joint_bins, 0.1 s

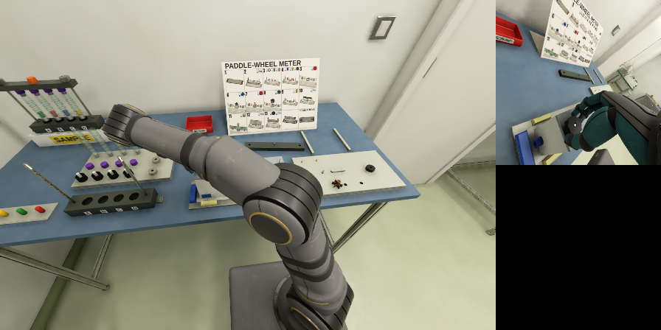R joints -43 20 12 74 -37 102 114, 390 250 140, 0 0 -100, 46 -89 0, 27, tips 9 19 104, 21 59 105, 4 58 105. Torso joints 407. Base. Head -7 47. Camera 18 150 529, 68 -8 -73, -12 -99 0

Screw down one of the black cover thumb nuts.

134 111 130 149 129 98 95 109 129 126 128 128 129 128 128 130 128 128 128 128 128 128 128
